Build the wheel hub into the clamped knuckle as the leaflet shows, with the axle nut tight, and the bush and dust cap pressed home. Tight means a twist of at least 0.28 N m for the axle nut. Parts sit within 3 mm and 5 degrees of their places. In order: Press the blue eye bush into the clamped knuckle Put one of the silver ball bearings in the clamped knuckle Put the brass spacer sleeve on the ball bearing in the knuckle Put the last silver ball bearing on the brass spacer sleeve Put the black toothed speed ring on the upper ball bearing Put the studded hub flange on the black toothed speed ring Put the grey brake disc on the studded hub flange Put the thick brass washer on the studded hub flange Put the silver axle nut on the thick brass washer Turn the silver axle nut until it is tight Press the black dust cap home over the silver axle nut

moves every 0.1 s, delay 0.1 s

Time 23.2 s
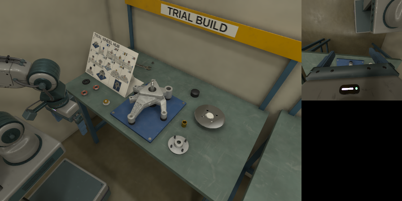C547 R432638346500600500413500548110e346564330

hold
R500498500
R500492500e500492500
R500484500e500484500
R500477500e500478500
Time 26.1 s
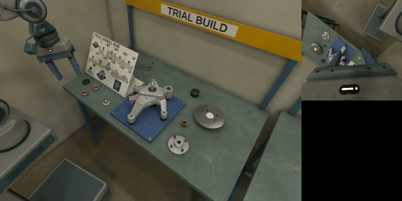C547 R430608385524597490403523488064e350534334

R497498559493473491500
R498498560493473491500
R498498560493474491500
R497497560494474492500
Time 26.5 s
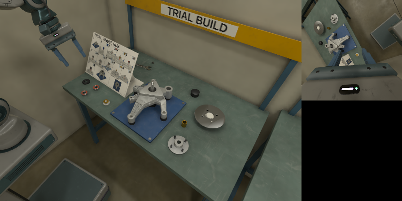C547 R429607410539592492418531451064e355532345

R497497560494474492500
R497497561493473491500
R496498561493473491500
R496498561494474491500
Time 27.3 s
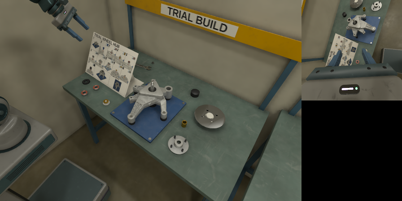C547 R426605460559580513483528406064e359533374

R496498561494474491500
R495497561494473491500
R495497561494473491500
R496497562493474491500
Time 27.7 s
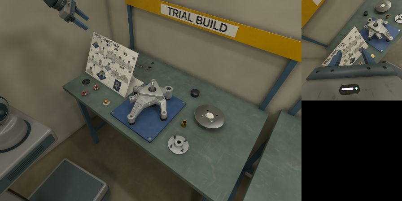C547 R424604485561574528522518404064e361537388

R496498562493474491500
R495498560494474492500
R495497555495476492500
R497497543496481493500
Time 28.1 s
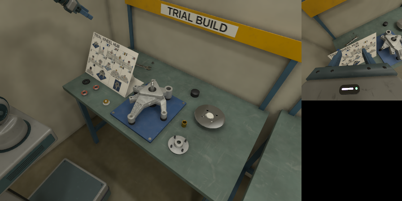C547 R422604509557571542555505417064e365543401

R499498530497487495500
R500499514499493498500
R500499504
hold
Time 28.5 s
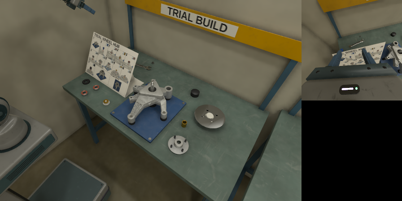C547 R421604517554570547565500424064e367546406

hold
hold
B506500496
B518500488
B531499478
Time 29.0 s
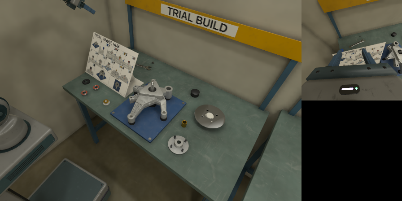C547 R422603517555569547565500424064e369546408

R504503503 B543499469
B553498462
R502499500 B561498458
B566497454
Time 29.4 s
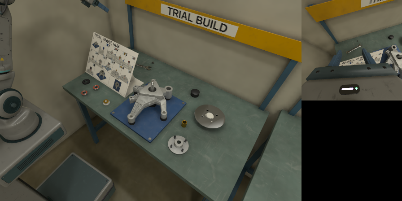C547 R448603526559569542558500418064e386546422

B569497453
R501500499 B569497453
B565497455
B559498459
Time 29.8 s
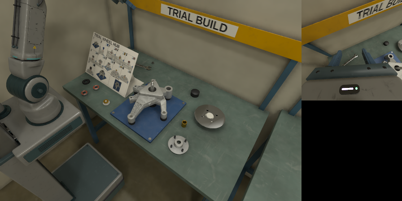C547 R492604535564570532545500411064e412546440

B551498465
R498499499 B542499473
B530499480
B516499490
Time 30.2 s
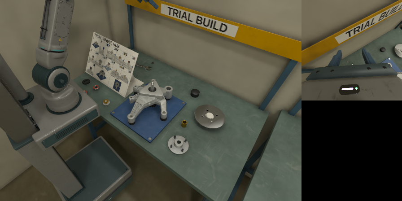C547 R515604537566570527538500407064e429546449

R497498499
hold
hold
hold
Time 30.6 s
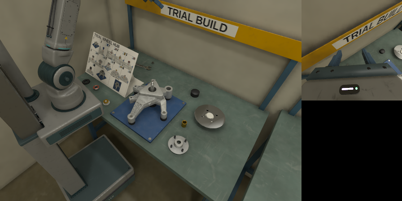C547 R517603537567569527537500407064e430546450

hold
hold
hold
hold
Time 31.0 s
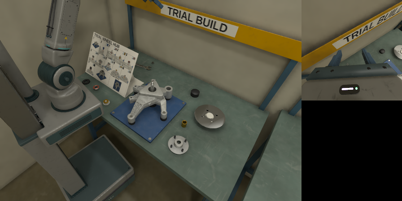C547 R517603537567570527537500407064e430546450

R497508503504506504500 B500500500
R493518506508512509500
R488529510513519514500
R485536511516524518500
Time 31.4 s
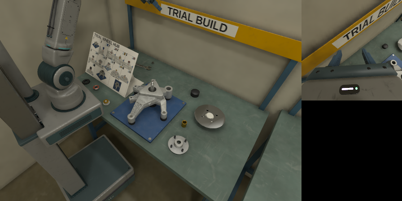C547 R515610539563574524522513403064e431548453

R482538513517527519500
R482539513517528520500
R480539513516530519500
R479538513514531519500
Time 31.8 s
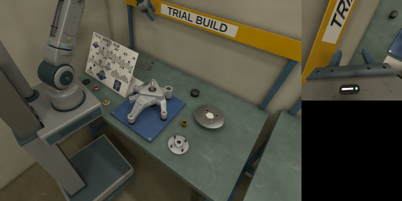C547 R507627545549585520471538412064e433554460

R477538513513531519500
R476538513513531519500
R475537512512532518500
R474536512510533518500
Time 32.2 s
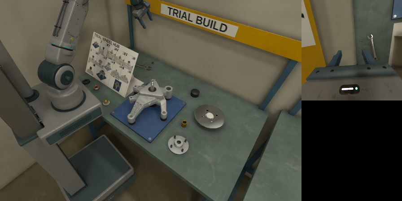C547 R498641550536592518432539438064e433560468

R473535513508533518500
R473535513508533517500
R471534512506534517500
R470533511505535517500
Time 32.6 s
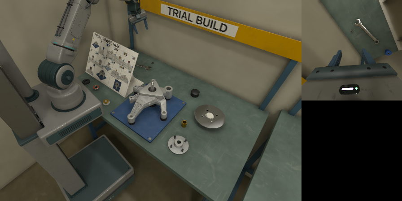C547 R485657556518597515403520487064e434568475

R469533511503535517500
R470533511503535516500
R468531511501535516500
R468531511500535516500
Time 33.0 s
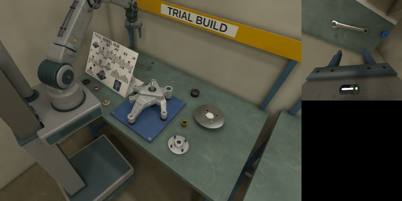C547 R472670561502599512407498537064e433576481

R467530511499535516500
R467530510498535515500
R466528510496535515500
R466528509494535515500
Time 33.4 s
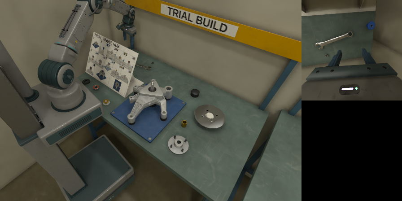C547 R461681565489599512433484572064e431584487

R465528509493535515500
R466527509493535515500
R465526509492535515500
R465525508490534515500
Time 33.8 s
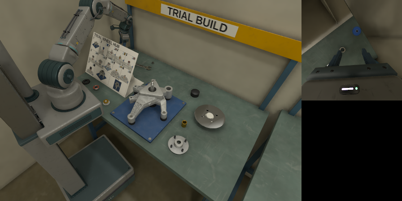C547 R446692568474596511480483596064e429593492

R466524508490532514500e490522511
R469521507490530513500e491519509
R476516505492523510500
R484511503494516507500
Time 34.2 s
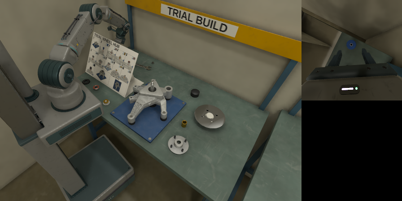C547 R434701571461592511522497597064e426601496

R492505502
hold
R500499500501500500500
hold
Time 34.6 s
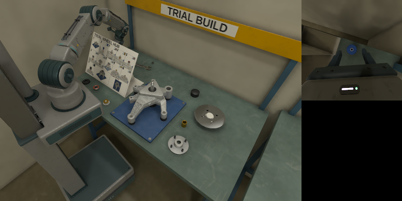C547 R432702572460591512529500596064e426602496

hold
R496509501
R493517502
R491520502
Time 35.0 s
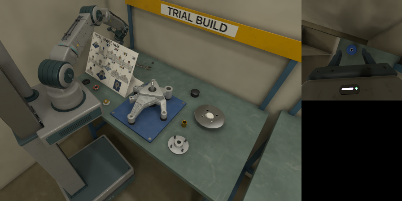C547 R430705572459591512529500596064e425604497

R492516502
R494511501
R497507500
R499504500
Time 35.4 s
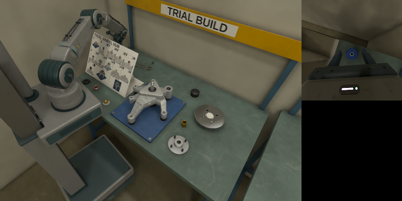C547 R428710573460591512529500596064e424608498

hold
hold
R501499500500500500460
R501499500500500500460
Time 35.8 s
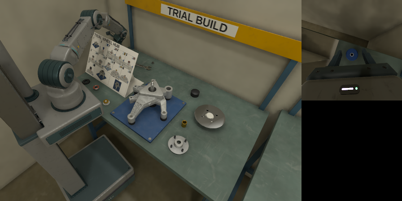C547 R428711573459591512529500596050e424608498

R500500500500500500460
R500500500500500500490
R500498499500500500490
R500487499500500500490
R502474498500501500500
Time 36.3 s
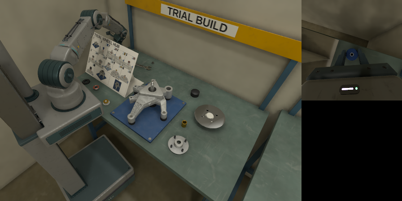C547 R428710573460591512529500596038e424607497

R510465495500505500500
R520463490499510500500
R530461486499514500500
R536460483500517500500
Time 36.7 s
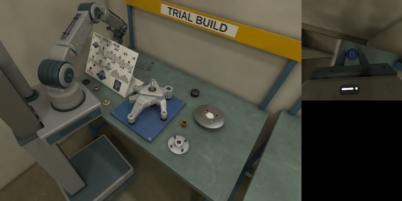C547 R433697570461591516538500593038e426593493

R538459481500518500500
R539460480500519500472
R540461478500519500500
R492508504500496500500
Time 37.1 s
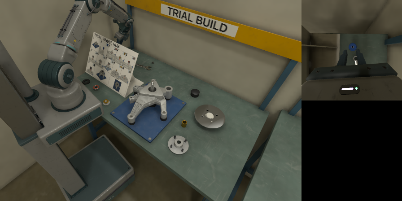C547 R449680562467591526560499580001e429577484

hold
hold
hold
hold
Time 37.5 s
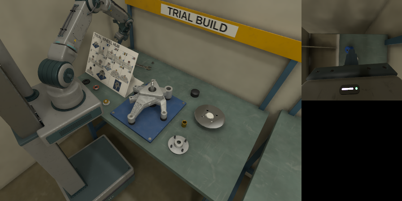C547 R444684565465591523555500584000e428582487

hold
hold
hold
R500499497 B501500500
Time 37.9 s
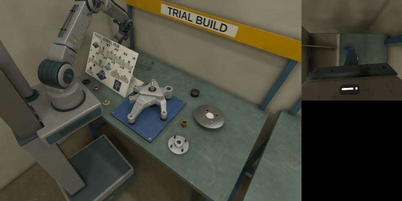C547 R445684565465591523555500584000e428582487

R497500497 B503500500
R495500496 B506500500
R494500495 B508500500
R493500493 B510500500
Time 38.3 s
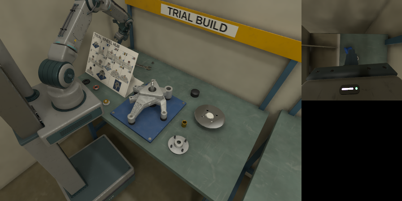C547 R445684564465591523555500584000e429581488

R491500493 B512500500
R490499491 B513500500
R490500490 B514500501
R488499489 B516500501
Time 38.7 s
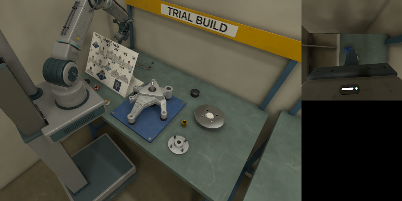C547 R445684564465591523555500584000e431577489

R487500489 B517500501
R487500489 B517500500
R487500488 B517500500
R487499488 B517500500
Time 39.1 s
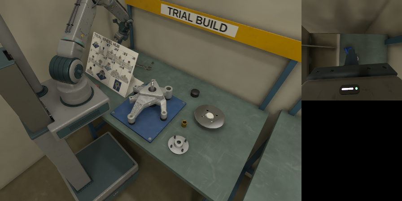C547 R445684564465591523555500584000e434573492

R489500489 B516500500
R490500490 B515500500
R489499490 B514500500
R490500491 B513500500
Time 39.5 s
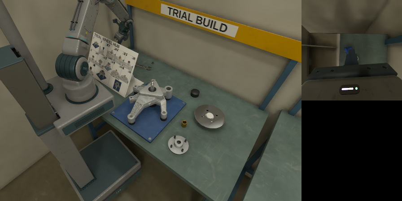C547 R445684564465591524555500584000e437569494

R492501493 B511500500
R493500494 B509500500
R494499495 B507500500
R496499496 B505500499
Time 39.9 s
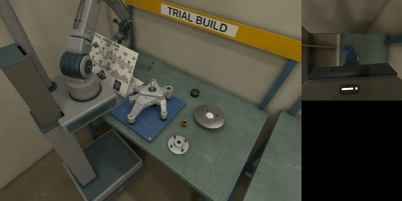C547 R445684564465591523555500584000e439567495

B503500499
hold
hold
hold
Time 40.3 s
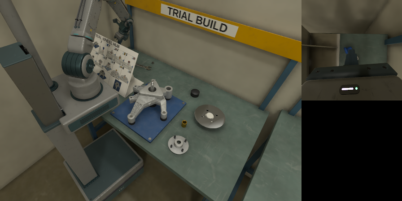C547 R445684564465591523555500584000e440567495

R499502499501494499540
R499505499502487498540
R498509498503478497540
R497511498504472496527
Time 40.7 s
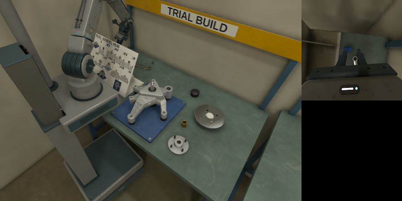C547 R444687564463591518535495594055e441569497

R497512498505467495500
R498513498505465495500
R497514497505464495500
R498514497505464495500
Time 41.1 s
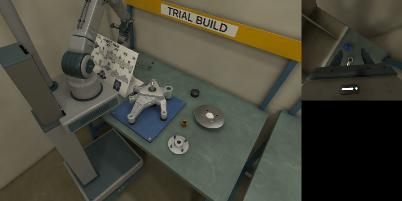C547 R443692563463593508492489599058e443574500

R497514497506464495500
R498514498506465495500
R498514498505465495500
R499514498505464495500
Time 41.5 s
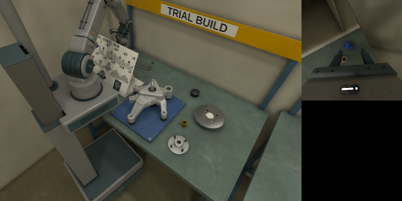C547 R442697562469595498445484582058e443579503

R499514498505464495500
R499514498505465495500
R499512499504470495500
R499510499504475496500
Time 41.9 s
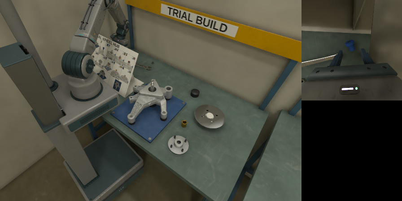C547 R442703561480597490410485541058e442583506

R499506500503482497500
R500503499502489498500
hold
R500501500500499500500
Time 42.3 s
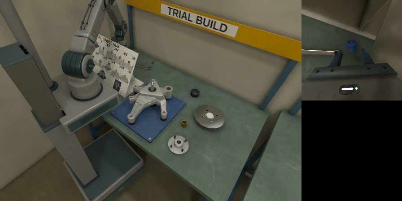C547 R442705561483598490405487528058e441584506

R500500500
hold
R500501499
R497509493
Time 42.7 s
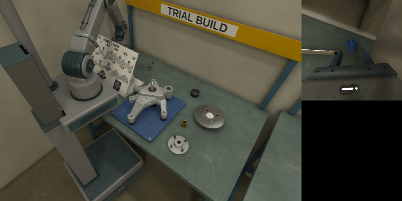C547 R442705561483598490405486528058e441584506

R493518486
R491523483499501500500
R492522485
R495518491
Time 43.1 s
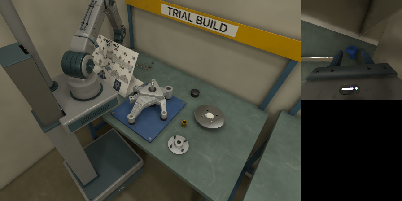C547 R438714555483598489405487529058e440586508

R497512496
hold
hold
R500500500
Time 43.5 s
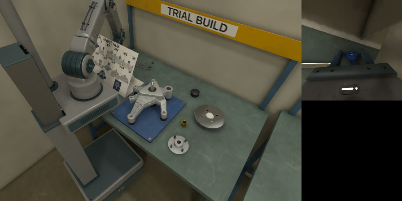C547 R438716555483598489405487529058e440588508

R500500500500500500460
R500500500500500500460
R500500500500500500461
hold
R502495502
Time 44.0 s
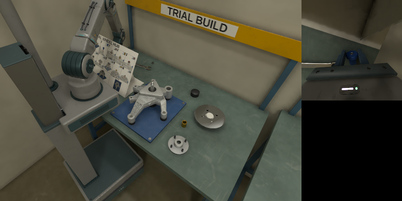C547 R438716555483598489405487529039e440588508

R506486506
R510478509
R513474508
R515473501497499501500
